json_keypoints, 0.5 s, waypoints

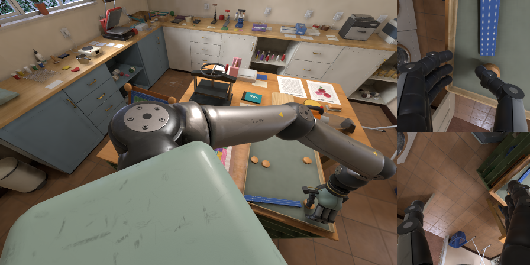R 390 -359 442, 0 0 -100, 0 100 0, 126, tips 0 -75 145, 23 74 147, 0 74 147, -23 74 147. L 562 -53 60, -21 -23 -95, 64 70 -31, 35, tips 0 27 145, 23 -26 147, 0 -26 147, -23 -26 147. Base. Head 64 52. Camera 86 67 727, 27 55 -79, 90 -44 0
{"right": {"points": [390.5, -358.9, 562.3, 390.2, -431.8, 442.2, 390.2, -285.7, 442.4], "thumb": [0.0, -75.3, 145.1], "index": [23.0, 73.6, 146.7], "middle": [0.0, 73.6, 146.7], "ring": [-23.0, 73.6, 146.7]}, "left": {"points": [586.4, -25.7, 174.1, 579.3, -33.4, 51.4, 543.9, -72.3, 68.3], "thumb": [0.0, 27.4, 145.3], "index": [23.0, -25.6, 146.6], "middle": [0.0, -25.7, 146.7], "ring": [-23.0, -26.0, 146.8]}, "base": [0.0, 0.0, 0.000], "head": [1.113, 0.906]}

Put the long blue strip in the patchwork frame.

{"right": {"points": [390.3, -358.5, 562.4, 390.2, -431.5, 442.3, 390.2, -285.4, 442.4]}, "left": {"points": [468.6, 47.7, 182.1, 480.7, 66.3, 61.3, 452.4, 21.4, 63.2], "thumb": [0.0, 26.7, 145.3], "index": [23.0, -24.6, 146.6], "middle": [0.0, -25.0, 146.6], "ring": [-23.0, -24.7, 146.8]}, "head": [1.112, 0.906]}
